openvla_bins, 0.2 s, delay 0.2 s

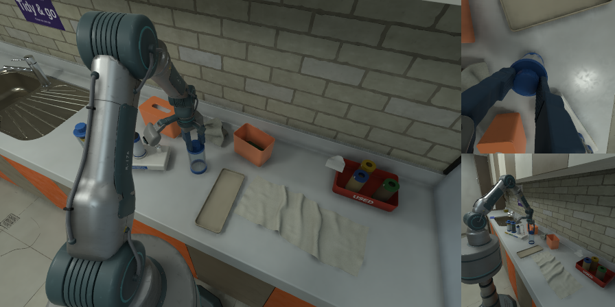R -161 -30 995, -1 65 76, -80 45 -40, 40. Base. Camera 901, 1 -65 -76

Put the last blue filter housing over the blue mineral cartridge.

128 121 120 128 128 128 87 128 128 128
